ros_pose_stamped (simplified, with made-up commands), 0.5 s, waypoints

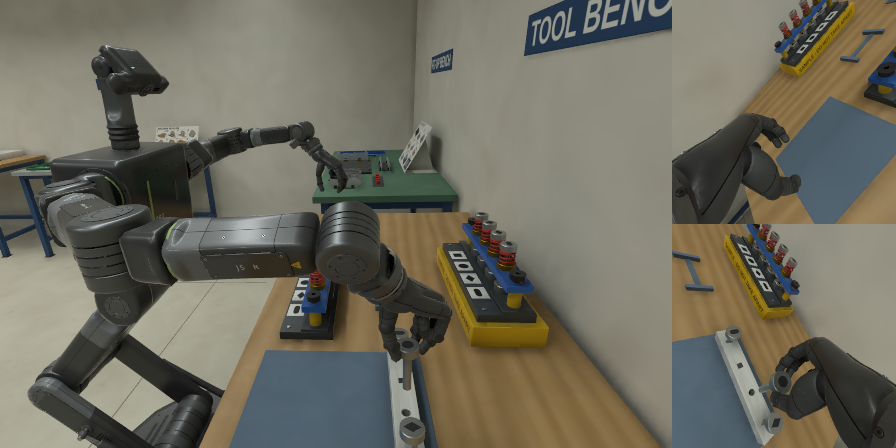R 646 -408 1003, 0 0 -100, 82 57 0, 25, tips 15 25 124, 24 66 126, 6 66 125, -10 42 57, -22 42 52. L 456 417 1022, 1 0 -100, -96 29 -1, 50, tips 15 -14 124, 24 -80 125, 6 -80 125, -10 -40 66, -21 -39 60. Base. Camera 591 -853 1359, -9 93 -35, 100 8 -4
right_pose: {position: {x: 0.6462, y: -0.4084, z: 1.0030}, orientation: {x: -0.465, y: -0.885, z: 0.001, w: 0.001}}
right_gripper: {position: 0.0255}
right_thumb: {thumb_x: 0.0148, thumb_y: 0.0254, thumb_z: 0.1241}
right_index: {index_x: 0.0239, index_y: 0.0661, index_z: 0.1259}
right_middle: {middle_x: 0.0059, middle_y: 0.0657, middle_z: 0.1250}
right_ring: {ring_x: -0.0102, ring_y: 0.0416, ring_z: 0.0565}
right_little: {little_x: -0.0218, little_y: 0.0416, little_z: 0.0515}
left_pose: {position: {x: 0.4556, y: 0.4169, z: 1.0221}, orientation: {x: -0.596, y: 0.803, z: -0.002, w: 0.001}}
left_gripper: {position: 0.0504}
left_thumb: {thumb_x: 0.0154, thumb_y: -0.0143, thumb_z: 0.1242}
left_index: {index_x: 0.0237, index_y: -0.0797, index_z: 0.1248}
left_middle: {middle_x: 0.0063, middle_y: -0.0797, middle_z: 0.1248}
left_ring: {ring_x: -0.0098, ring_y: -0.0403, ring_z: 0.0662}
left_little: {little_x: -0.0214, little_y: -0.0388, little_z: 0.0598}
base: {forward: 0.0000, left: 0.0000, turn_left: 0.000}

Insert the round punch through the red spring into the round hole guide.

right_pose: {position: {x: 0.6466, y: -0.4076, z: 1.0099}, orientation: {x: -0.465, y: -0.885, z: 0.002, w: 0.001}}
right_gripper: {position: 0.0109}
right_thumb: {thumb_x: 0.0177, thumb_y: 0.0529, thumb_z: 0.1144}
right_index: {index_x: 0.0214, index_y: 0.0492, index_z: 0.1206}
right_middle: {middle_x: 0.0058, middle_y: 0.0532, middle_z: 0.1198}
right_ring: {ring_x: -0.0103, ring_y: 0.0427, ring_z: 0.0559}
right_little: {little_x: -0.0214, little_y: 0.0416, little_z: 0.0514}
left_pose: {position: {x: 0.4561, y: 0.4170, z: 1.0217}, orientation: {x: -0.596, y: 0.803, z: -0.002, w: 0.002}}
left_gripper: {position: 0.0502}
left_thumb: {thumb_x: 0.0154, thumb_y: -0.0140, thumb_z: 0.1242}
left_middle: {middle_x: 0.0063, middle_y: -0.0798, middle_z: 0.1247}
left_little: {little_x: -0.0216, little_y: -0.0388, little_z: 0.0596}
